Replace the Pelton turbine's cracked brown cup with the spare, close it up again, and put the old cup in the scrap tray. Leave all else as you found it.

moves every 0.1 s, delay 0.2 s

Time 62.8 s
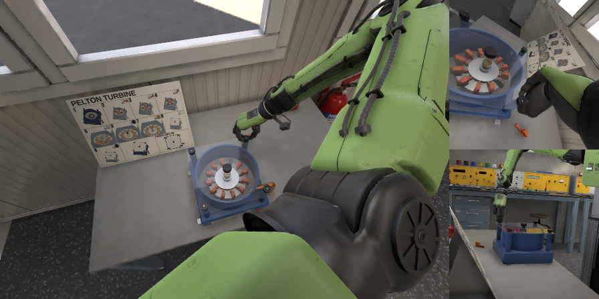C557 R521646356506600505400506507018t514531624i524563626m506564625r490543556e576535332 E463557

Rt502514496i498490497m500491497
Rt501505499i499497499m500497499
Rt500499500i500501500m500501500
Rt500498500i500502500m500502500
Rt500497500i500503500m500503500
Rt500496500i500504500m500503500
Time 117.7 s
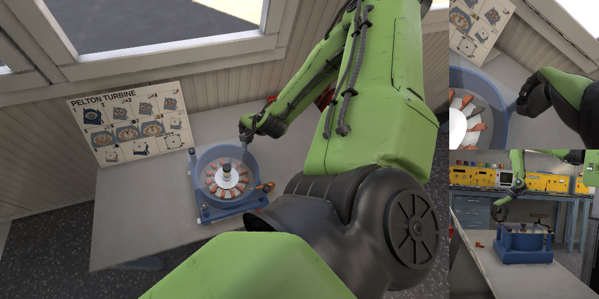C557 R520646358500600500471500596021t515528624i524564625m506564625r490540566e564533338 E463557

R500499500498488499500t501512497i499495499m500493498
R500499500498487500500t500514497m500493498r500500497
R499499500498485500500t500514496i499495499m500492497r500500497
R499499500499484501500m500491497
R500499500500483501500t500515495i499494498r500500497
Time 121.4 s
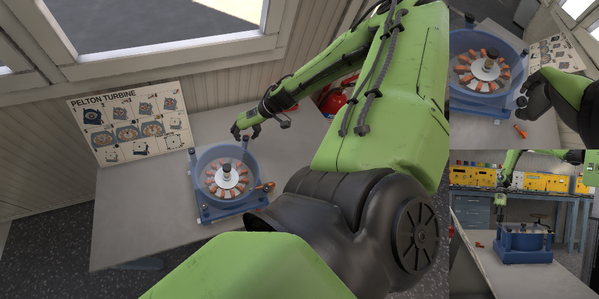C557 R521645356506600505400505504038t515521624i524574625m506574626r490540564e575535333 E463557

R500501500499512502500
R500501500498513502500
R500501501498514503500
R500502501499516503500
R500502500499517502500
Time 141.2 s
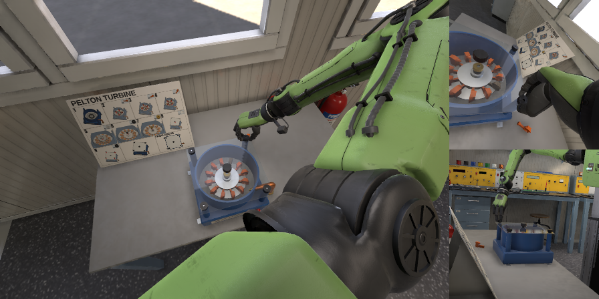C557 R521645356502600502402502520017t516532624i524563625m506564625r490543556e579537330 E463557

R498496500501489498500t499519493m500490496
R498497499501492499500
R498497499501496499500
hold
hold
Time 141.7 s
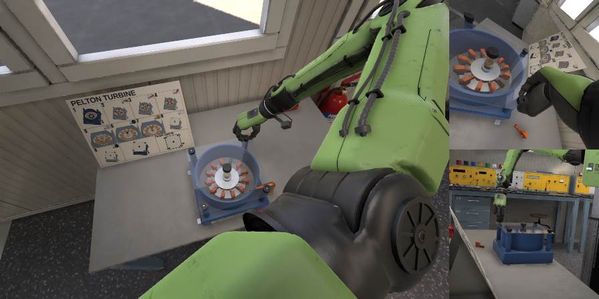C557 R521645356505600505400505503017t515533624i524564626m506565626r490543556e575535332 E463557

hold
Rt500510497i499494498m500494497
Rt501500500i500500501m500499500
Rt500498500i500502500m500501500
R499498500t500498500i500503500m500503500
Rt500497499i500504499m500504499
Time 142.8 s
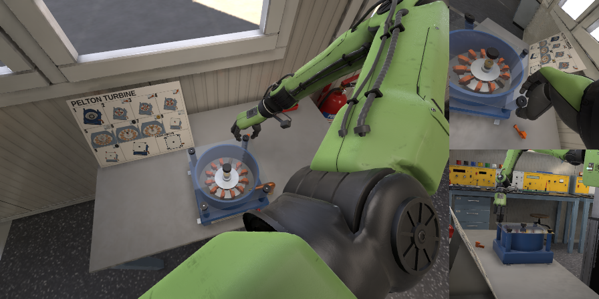C557 R521645357505600505400505503037t515521624i524573626m506574626r490541560e575534333 E463557

R499500500500502500500
R499501500500506501500
R499501500499510501500r500500501
R500501500499512502500
R500501500499513502500
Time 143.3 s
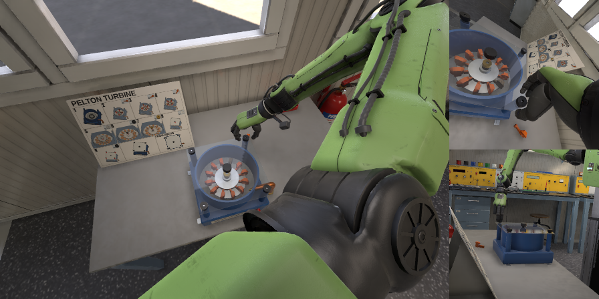C557 R520645357505600504401505511039t515520624i524573625m506574626r490540565e576535332 E463557

R500502501499515502500
R500502500498516502500
R499502500499517502500
R499502500499518502500
R500501500499518501500
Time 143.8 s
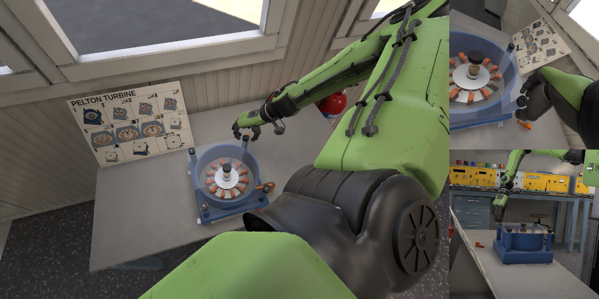C557 R520646357502600501408502538039t515520624i524573625m506574626r490540566e581538329 E463557

R500500500499518501500
R500500500499519500500
R500500500499519499500
R500500500498519499500
R499500500498519499500
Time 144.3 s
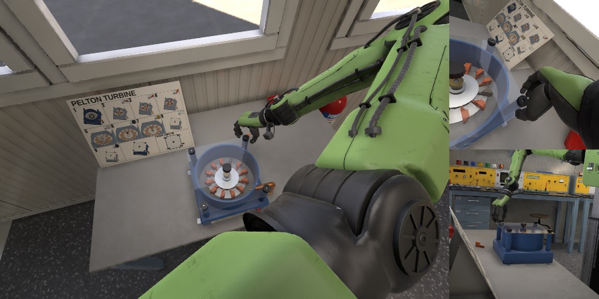C557 R520646357501600498426502567039t515520624i524573625m506574626r490540566e582539329 E463557

R499500500499518499500
R499500500500517498500
R500500500501517499500
R500500499502515499500
R500500499502514500500
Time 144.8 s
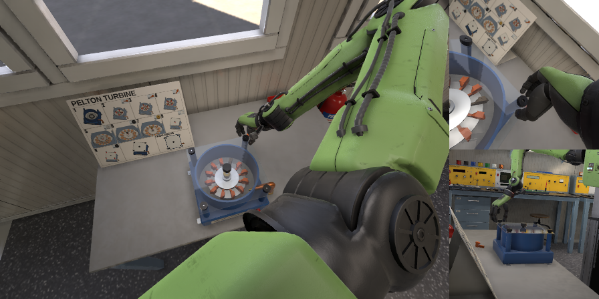C557 R520646358502600496452504588039t515520624i524573625m506574626r490540566e572535334 E463557

R500500499502513501500
R500500499502511501500
R500500499502507501500
hold
R500500500500501500500
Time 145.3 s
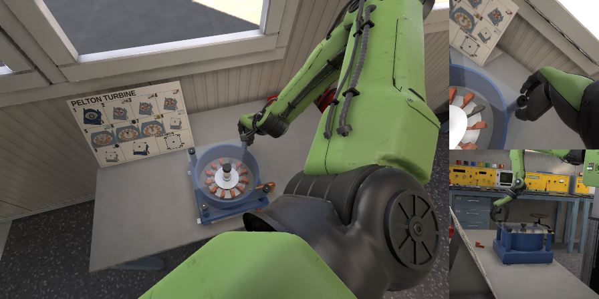C557 R520646357500600500471500596039t515520624i524573625m506574626r490540566e564533338 E463557

hold
Rt500505500i500495500m501494500
hold
R500500500t500505500i500495500m500494500
Rt500505500i500495500m500494500
Rt500504500i500495500m500494500
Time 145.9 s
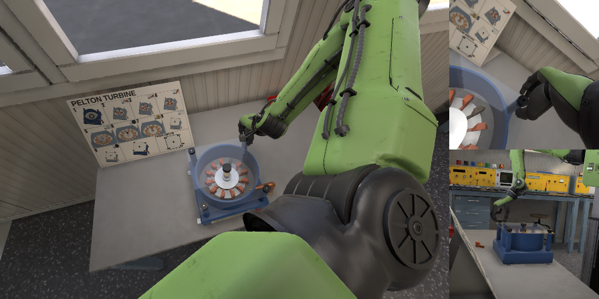C557 R520646358500600500472500596030t515524624i524569625m507569626r490540566e564533338 E463557

Rt500504500i500495500m500494500
Rt500505500i500494500m500498499
Rt500501500i500499500m500498499
Rt501508498i499496499m500494498r500500499
Rt502515495i499492497m499490496r500500497
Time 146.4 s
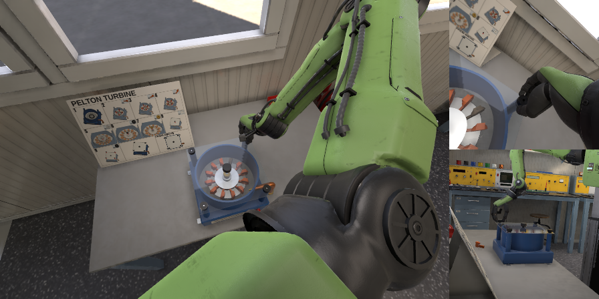C557 R520646358500600500472500596020t515529625i524564626m507564626r490540566e564533338 E463557

hold
Rt501515495i499491497m500490496r500500497
R500500500500498500500m500491497r500500497
R500500500499494499500
R499499499498490499500r500500497
R499499499498488499500
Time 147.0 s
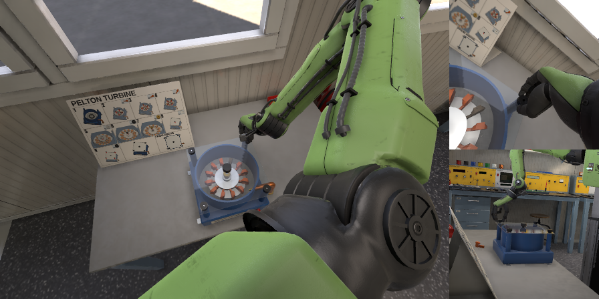C557 R520646358500600499470501595018t515530624i524563625m506562626r490540561e564533338 E463557

R500500500498487499500r500501497
R500500500498485500500
R499499499499484501500
R500499499500483501500r500501499
R500500500501482501500t502516495m500491496
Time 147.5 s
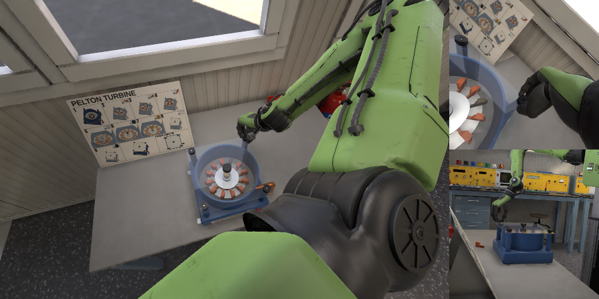C557 R520646357502600496446504584017t515530624i524562625m506562626r490541557e575536333 E463557

R500500499501482502500t502517495i498491497m500490496r500501499
R500500499501481502500t502519494i498490497m500489496r500501499
R500500499501481501500t502521493i498489496m499488495
R500500499502481500500
R500499499501481499500
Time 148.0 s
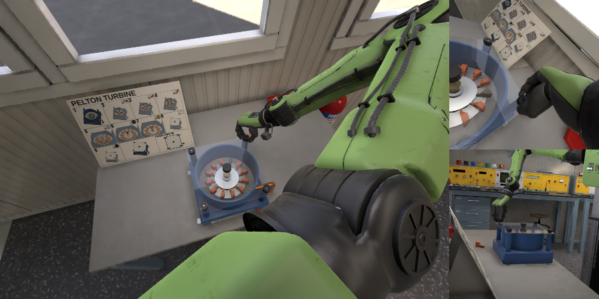C557 R520646357501600499421501561017t515530624i524562625m506562626r490543556e582539328 E463557

R500499500501481499500
R499499499501482499500
R499498499501483498500t502519494i498491497m500491496
R500498499501484498500t502515496i498493498m500492497
R500498499501485498500
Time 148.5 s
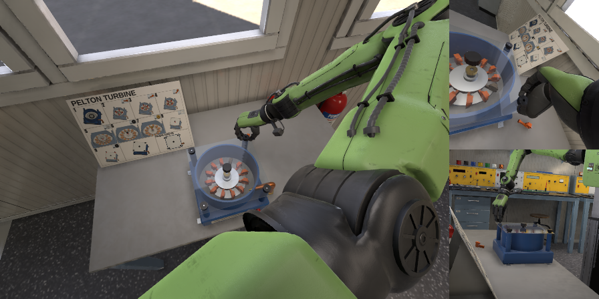C557 R520646357502600501406502534017t515530624i524562625m506561626r490543556e581538329 E463557

R500498500501486498500
R499498499501487498500i499492498
R500499499501489498500
R500499499501492498500
hold
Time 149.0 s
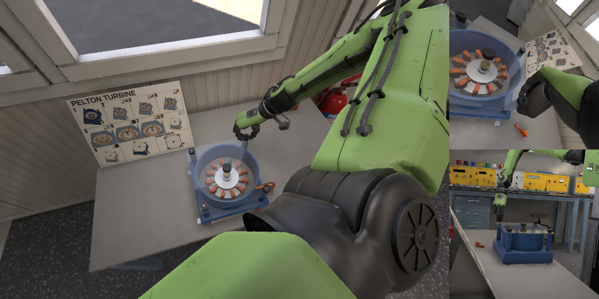C557 R520645357505600504400505506017t515530624i524563626m506562626r490543556e575535333 E463557

Rt501517495i498490497m500490496
R500500500
Rt502518494
R500498500t502521493i498488496m500488495
R500491500e500492500
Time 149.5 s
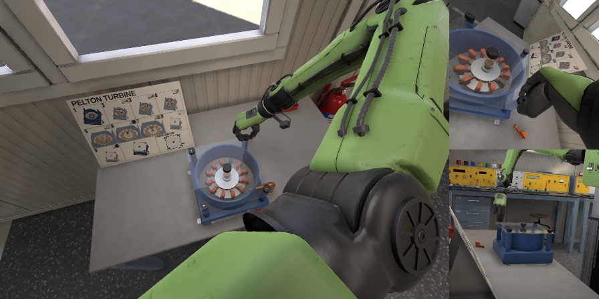C557 R520645356506600505400506503017t515530624i524562626m506562626r490543556e574534333 E463557

R500484500e500484500
R500481499e500481500
R500484499e500484500
R500492500
hold
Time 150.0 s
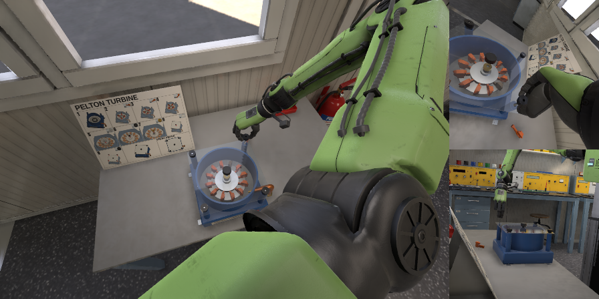C557 R520645357506600505400506503017t515530624i524562626m506562626r490543556e574534333 E463557

hold
hold
hold
R502497505500502502500
R504496510500504503500
R507496513500506504500
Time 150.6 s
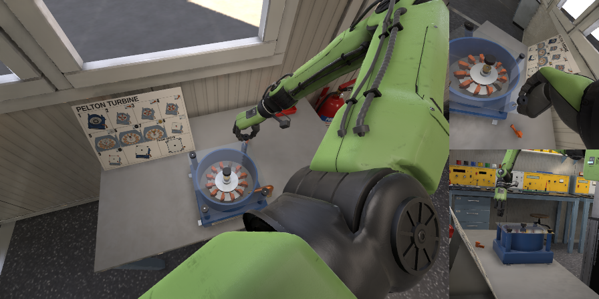C557 R520645357506600505400506504017t515530624i524562626m506562626r490543556e575534333 E463557

R508496513500506505500
R510496513500507506500
R512497513500508506500
R515500512499509506500
R519502511498510506500
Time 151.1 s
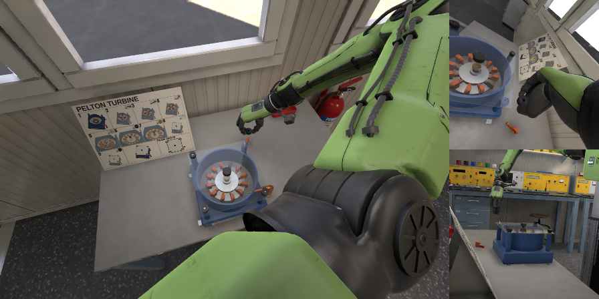C557 R524643364498600505401497515017t515530624i524562626m506562626r490543556e582539328 E463557

R524507509498510506500
R527510506498511506500
R529514502497511505500
R530516499497511504500
R531518497497511503500
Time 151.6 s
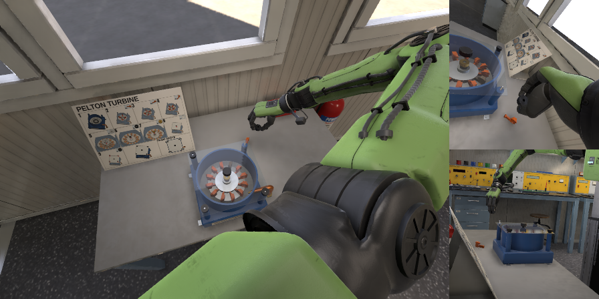C557 R534645368488599503406488531017t515530624i524562626m506562626r490543556e590546322 E463557

R531519495497510502500
R532520493497509500500
R532520491497509500500
R532520490497509499500
R532520489498509499500
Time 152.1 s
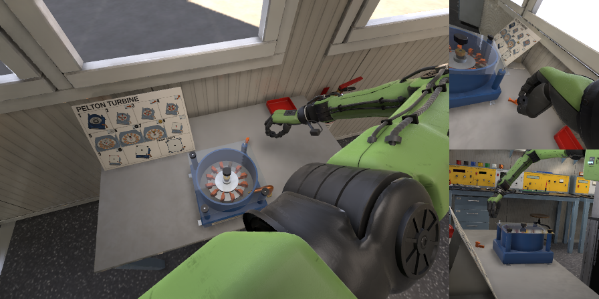C557 R552656366483599500415486550017t515530624i524562626m506562626r490543556e599558311 E463557

R533519488498509499500
R534519487498509498500
R534518487498509497500
R534517487498508497500
R533516487498508497500
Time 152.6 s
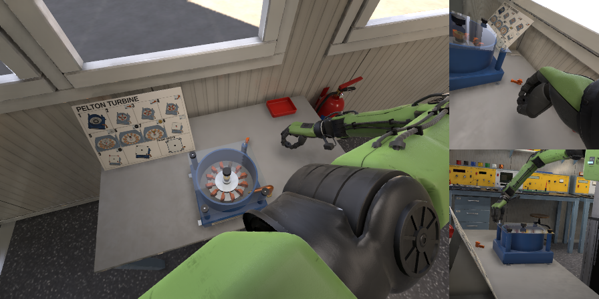C557 R569666360485599498424490564017t515530624i524562626m506562626r490543556e603566302 E463557

R533515486499508497500
R532515486499508497500
R532514486499508497500t503521493
R532513486499509496500
R531513486499509496500
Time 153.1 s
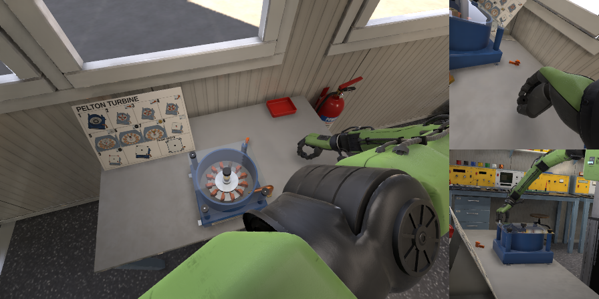C557 R587674352489599497434495575017t515530624i524562626m506562626r490543556e605571294 E463557

R529512487500508497500t502515496i498491497m500492497
R528511487500508497500
R527511488500508497500
R526510488500508497500t501516495i499492497
R524510489501508497500
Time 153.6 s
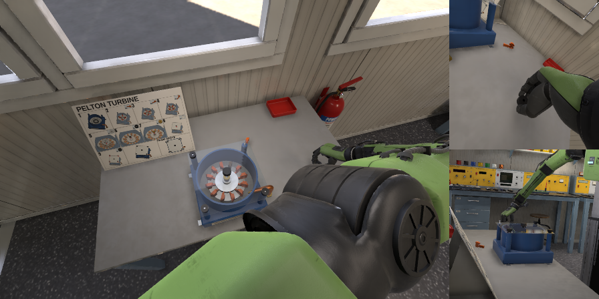C557 R603681345494600497446499584017t516529624i523562625m506561626r490543556e606576287 E463557

R523509490501508497500
R521508492501507497500
R518507493501507497500
R515507494501506498500
R513506495501506499500
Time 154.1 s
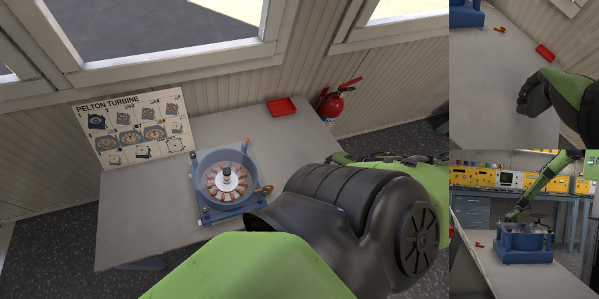C557 R616686340498600499458500591017t515530624i524562625m506561626r490543556e606582282 E463557

hold
R502501499
R500500500500500499500
hold
hold
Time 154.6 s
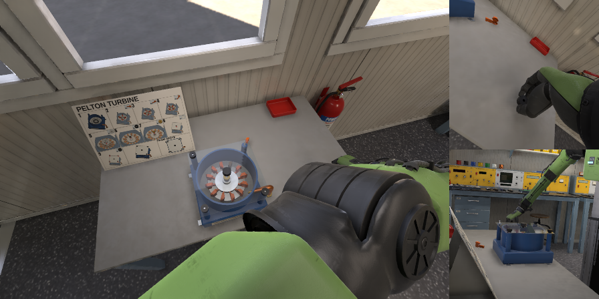C557 R620688339499600500464500593017t515530624i524562625m506561626r490543556e605584281 E463557

R500500500
R500504500e500506500
R500511500e500512500
R500515500e500516500
R500513500e500513500
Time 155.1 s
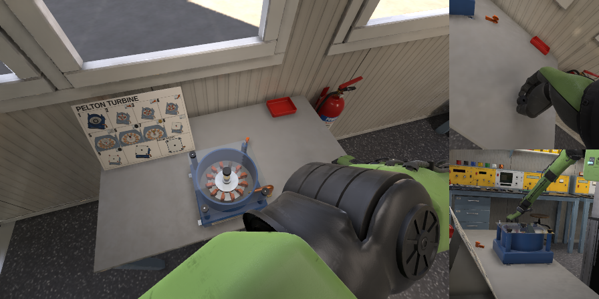C557 R620688339500600500464500593017t515530624i524562625m506561626r490543556e605584280 E463557

hold
hold
Rt501518494i498491497m500492496
Rt500516495i498492498m500493497
hold
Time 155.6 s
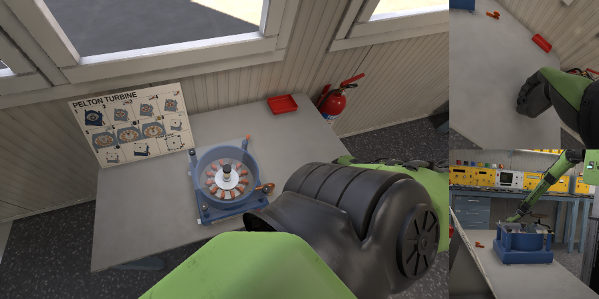C557 R620688339500600500464500593017t515529624i524562625m506561626r490543556e605584280 E463557

Rt500511497i499495498m500495498
Rt500502500i500499500m500499500
Rt501499500i500501500m500501500
Rt501498500i500502500m500502500
Rt500497500i500504500m500504500
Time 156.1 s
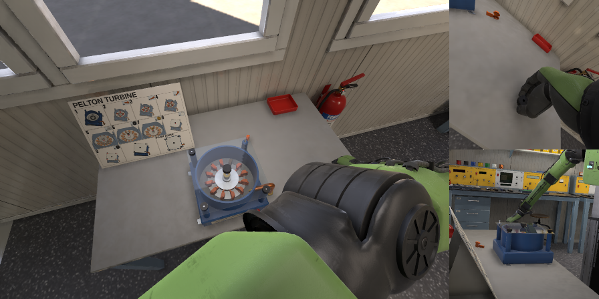C557 R620688339500600500464500593020t515528625i524563626m507562626r490543556e605584281 E463557

Rt500495500i500505500m500507500r500500501
Rt500487500i500512500m500516500r500499505
Rt500486500i500510500m500516499
Rm499513499r500499505
Rt500499500i500502500m500504500r500499505
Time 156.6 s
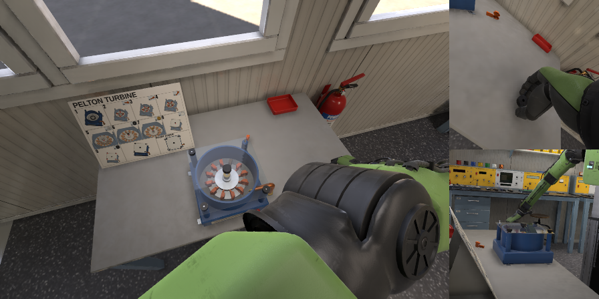C557 R620688339500600500464500593044t515517625i524574625m507577625r490542560e605584280 E463557

Rt500504500m500497500r500499505
Rm500495501
Rm500496500
Rt500504500i500499500m500499500
Rt500511498i499495499m500496499r500500498
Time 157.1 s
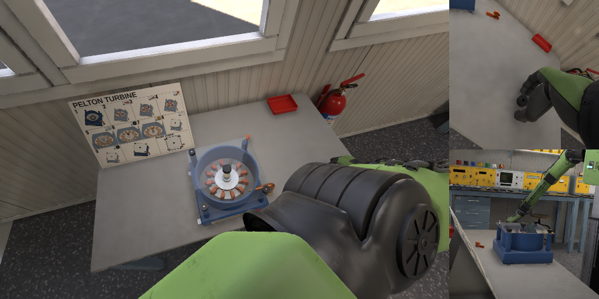C557 R620688339500600500464500593045t515517624i524576625m506577625r490540566e605584280 E463557

R500499500t501513498i499494499m500495499r500500497
R500493500t500497500i500501500m500499500r500499500e500494500
R500487500i501504501m500502501r500500502e500488500
R499484500e500485500
R499488499i500502500e500488500
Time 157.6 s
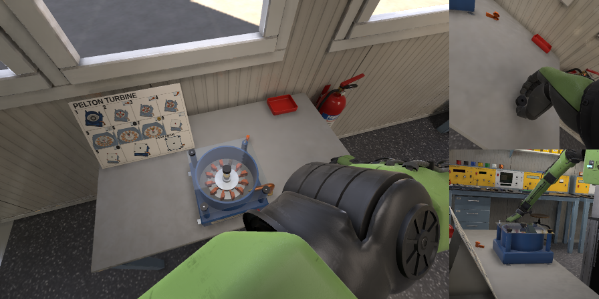C557 R620688339500600500464500593039t515521624i524574625m506575625r490540565e605584280 E463557

hold
R500499500
hold
hold
hold
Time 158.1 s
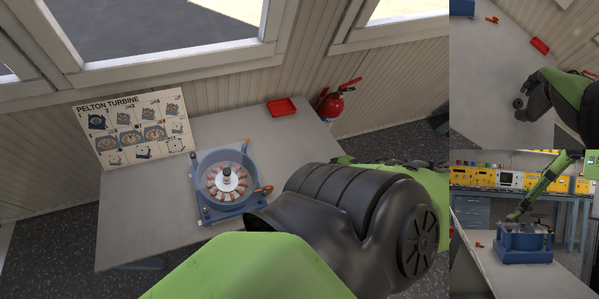C557 R620688339500600500464500593043t515518624i524576625m506576626r490540566e605584280 E463557

B500500503
B500500513
B500500530
R498500501 B500500547
B500500560
R498499501 B500500567
